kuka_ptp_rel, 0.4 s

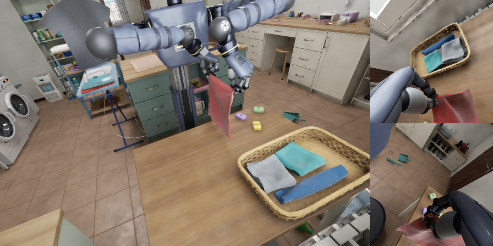R joints 99 27 -99 134 79 -49 22, 289 37 251, 0 -6 -100, 1 100 -6, 0, tips 16 44 122, 24 57 125, 6 55 124, -10 43 56, -22 41 51. L joints 100 20 -99 103 75 -95 101, 498 51 259, -24 5 -97, -91 -37 21, 0, tips 13 -38 126, 20 -49 125, 8 -50 126, -10 -43 56, -22 -42 51. Torso joints 817. Base. Camera 1017 -300 584, -78 19 -59, 34 93 -15

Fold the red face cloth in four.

R: PTP_REL {A1 -2.64, A2 6.34, A3 -2.55, A4 2.99, A5 -3.00, A6 2.33, A7 -3.90}
L: PTP_REL {A1 -2.76, A2 -2.12, A3 -0.04, A4 -0.91, A5 -2.44, A6 3.14, A7 0.05}
L: GRIP(0.1)
